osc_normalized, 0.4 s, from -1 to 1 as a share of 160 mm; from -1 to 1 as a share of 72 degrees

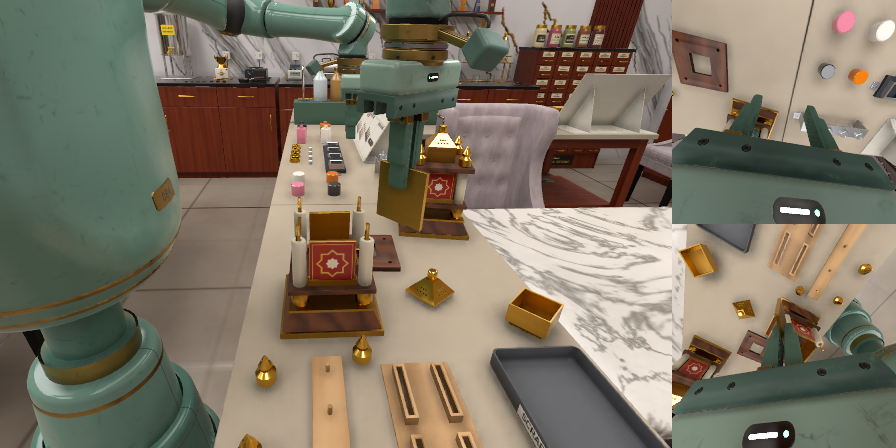R 429 -41 248, 0 0 -100, -77 -64 0, 4. L 419 418 201, 0 0 -100, 7 100 0, 59. Base. Camera 325 -437 386, 7 89 -44, 100 -7 2

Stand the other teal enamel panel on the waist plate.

[-0.050, 0.146, 0.027, -0.001, 0.001, -0.214, 0.94, 0.000, 0.000, 0.000, 0.000, 0.000, 0.000, -0.07, 0.000, 0.000, 0.000]
